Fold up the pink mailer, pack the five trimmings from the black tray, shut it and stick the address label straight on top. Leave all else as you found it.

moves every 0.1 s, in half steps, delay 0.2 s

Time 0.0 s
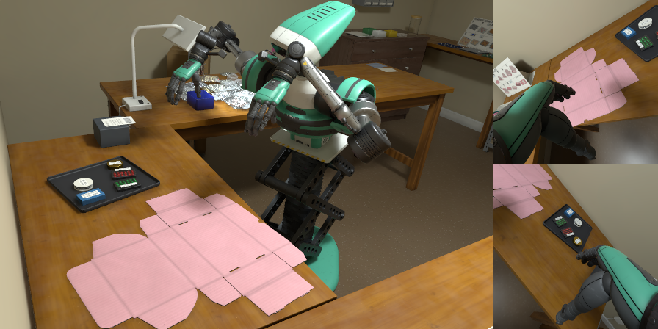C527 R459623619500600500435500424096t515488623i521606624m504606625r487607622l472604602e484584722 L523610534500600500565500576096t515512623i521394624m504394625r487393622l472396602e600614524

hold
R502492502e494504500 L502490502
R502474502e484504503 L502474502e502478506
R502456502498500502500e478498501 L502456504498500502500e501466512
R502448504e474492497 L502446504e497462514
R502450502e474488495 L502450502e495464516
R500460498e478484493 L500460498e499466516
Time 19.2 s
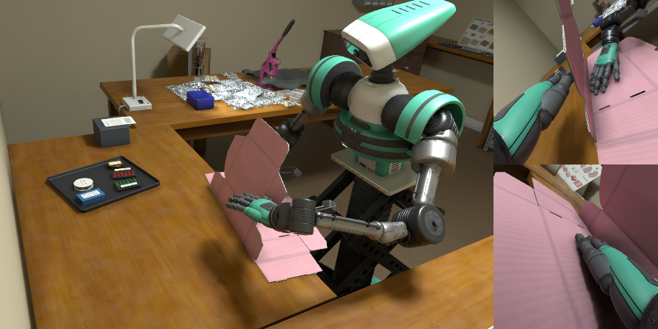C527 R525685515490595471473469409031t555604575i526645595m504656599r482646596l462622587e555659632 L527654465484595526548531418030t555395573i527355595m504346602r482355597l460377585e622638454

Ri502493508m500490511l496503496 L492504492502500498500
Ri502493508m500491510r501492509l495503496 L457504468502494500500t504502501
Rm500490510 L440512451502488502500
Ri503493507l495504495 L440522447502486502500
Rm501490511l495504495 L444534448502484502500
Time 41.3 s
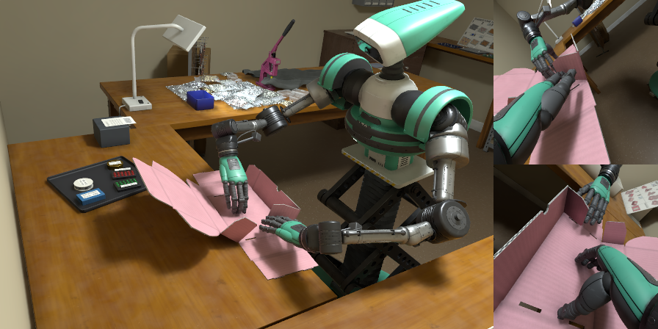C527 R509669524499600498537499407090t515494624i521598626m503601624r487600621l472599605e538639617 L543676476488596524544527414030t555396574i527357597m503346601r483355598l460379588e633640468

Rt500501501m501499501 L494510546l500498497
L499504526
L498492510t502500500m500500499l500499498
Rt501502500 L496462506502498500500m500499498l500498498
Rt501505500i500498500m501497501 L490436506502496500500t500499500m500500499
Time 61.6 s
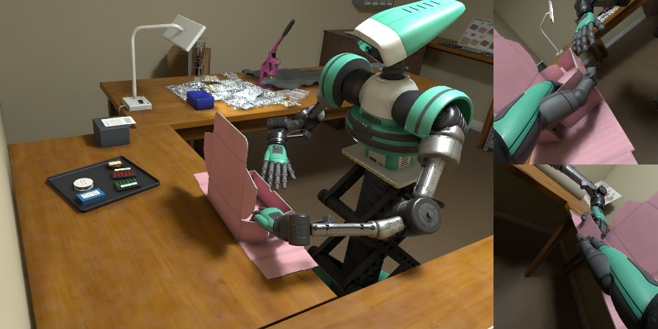C527 R543671554498596473495473404029t556604574i527643597m505653602r482645597l459623585e578654662 L533675489489593536537537415010t586425573i522402625m509398625r487403622l467410609e623642473

R495504514l499500500 Lt487487495i497506500
R493504524l500499500 Li497508501
R495506526l502500500 Lt486488499i498510501
R495506526 Lt486489500i499511502
R495504526
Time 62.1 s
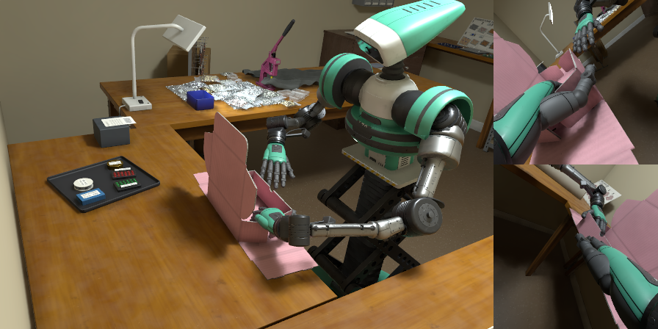C527 R543672558498596473495473404029t556604574i527643597m505653602r482645597l459623585e580651666 L533675489488593536536538415008t588423569i520403625m509399625r487403622l467410609e623642473

R495506530
R492508536e525484525 Lt487485492i501500500
R484512547498502498500 Li502500500
R471516561498502496500 Lt486485492i503501500
R463522574498502496500 Lt486485492i503503500
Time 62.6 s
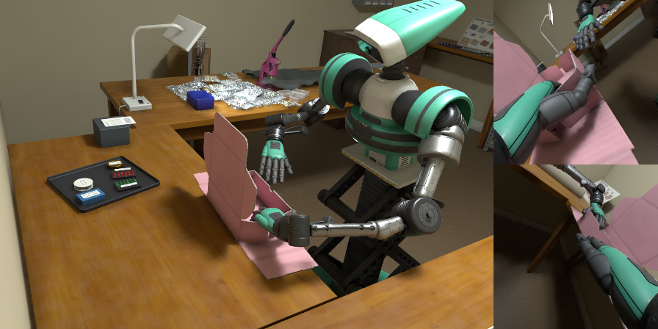C527 R541673568498596472494472404029t556604574i527643597m505653602r482645597l460623585e586647673 L533675489488592536536538415006t588421565i521403625m510399624r487403622l467410609e622642473

R460524582496502496500 Lt486486492i502505501
R465522570496502496500 Lt485486492i500506501
R480512537 Lt484486493i499508502
hold
hold
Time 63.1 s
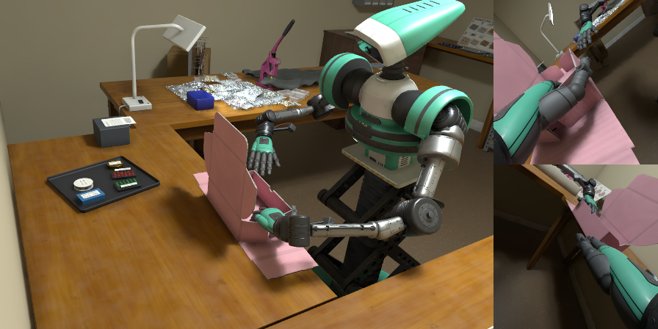C527 R534677585500595468492468406029t556604574i527643597m505653602r482645597l460623585e594642678 L533675489488593536536538415000t587415555i522403625m510399624r487403622l467410609e623642473

R498538490496506492500 Lt487494507i499502500
R495570482489510488500 Li498503500m502515501
R485566479490510490500
R475542479494510494500 Li498504500m502515500
R463520478 Li499505501
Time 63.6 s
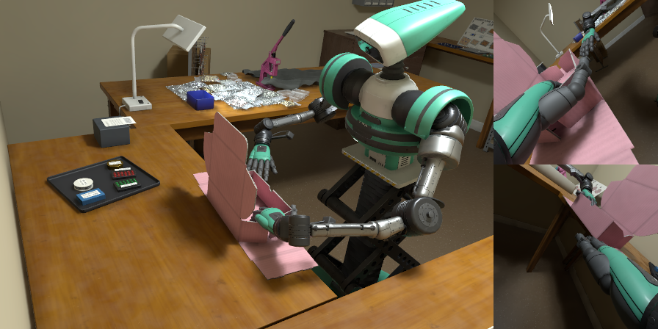C527 R533688582504593463485464408029t556604574i527643597m505653602r482645597l460623585e595646675 L533675490489593536536538415000t587416557i521403625m510400625r487403622l467410609e622642473

R453504478 Li500503501
R454490492500500502500
R460476508498500504500 Li501500500
R463462520498498506500 Li501501500
R461452524498496506500r499503497
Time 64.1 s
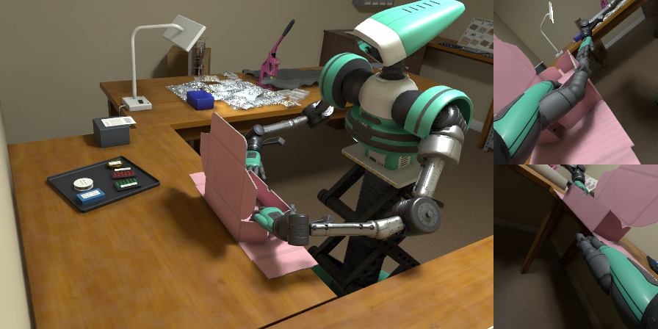C527 R523688579503592462483463409029t556604574i527643597m505653602r483643600l460623585e588649671 L533674490489593536537537415000t585414558i521404625m510401624r487403622l467410609e622642473

R459444516492488510500 Li501502500
R458438504489480515500r498505495 Li500504501
R455432488488474511500r497508491 Li500506501
R455430474490468504500r497509490
R458438462492466500500r500501498 Li500501500
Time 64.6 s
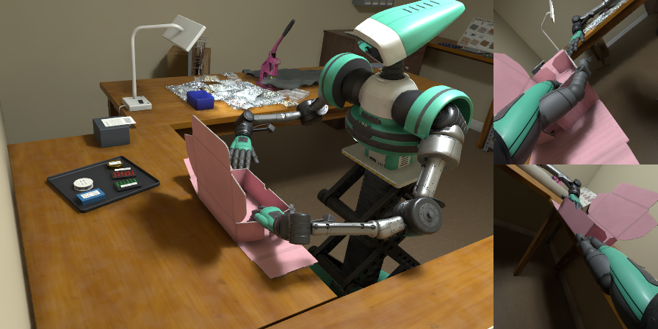C527 R513673582501590457499457410029t556604574i527643597m505653602r482644598l461621587e578647670 L532674490488593535538537415000t581412560i521403625m510401624r487403622l467410609e623642473

R466448451494466498500 Lt491496503i499502500
R469458439494466498500r500499500l499502498 Lt488495505i498503501
R471466433494468498500r498499501 Lt486495506i498504501
R480478453496480498500 Lt486495504i498505501
Rr496499501l500503496 Lt487495502i499506501
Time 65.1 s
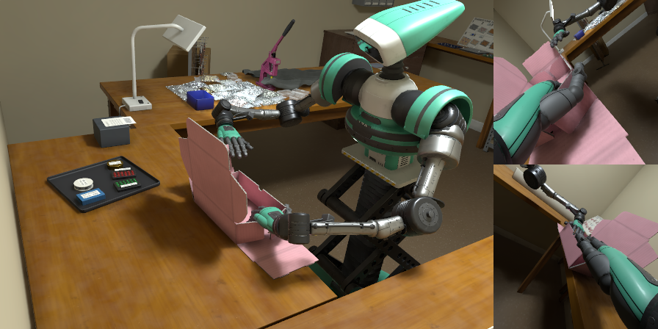C527 R505660569516588454527452417029t556604574i527643597m505653602r485645597l459622587e555645655 L532674490489593535538536415000t573409565i520403625m510401624r487403622l467410609e623642473

Rl501502497 Li500505501
Rr495500500
Rr498501500l501501499
Rt511492504i499495505m500498502r499500500
Rt523467520i497489512m500488511r500496504l502500500
